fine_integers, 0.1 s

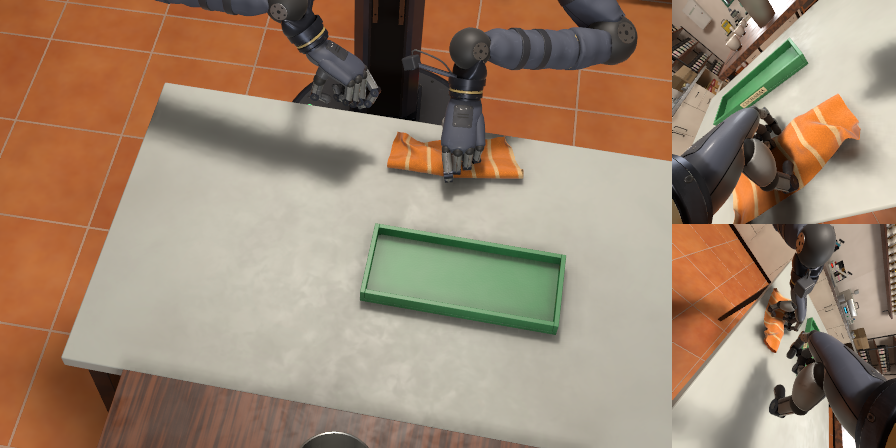R 466 -46 100, 35 -1 -94, 12 99 3, 29, tips 16 16 107, 16 77 108, 6 43 74, -10 40 66, -21 39 59. L 501 152 -1, 9 -1 -100, -100 0 -9, 29, tips 16 -17 107, 16 -77 108, 6 -44 74, -10 -40 66, -21 -39 60. Base. Camera 1687 90 1616, -54 -7 -84, -11 99 -1
46569,-4559,9979,1733,27824,132,2884,1596,1646,10699,1638,7738,10798,613,4321,7444,-982,4002,6619,-2144,3947,5911,50127,15193,-73,-21801,21804,-1015,2880,1606,-1674,10701,1617,-7724,10802,618,-4382,7413,-981,-4013,6601,-2101,-3878,5964,0,0,0

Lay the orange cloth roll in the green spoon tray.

46579,-4534,9971,1733,27823,135,2902,1523,1609,10763,1636,7744,10793,589,4404,7410,-987,4001,6568,-2083,3949,5830,50121,15214,-293,-21803,21794,-1011,2859,1540,-1677,10720,1614,-7728,10797,620,-4403,7427,-985,-4009,6589,-2074,-3873,5970,1,1,3
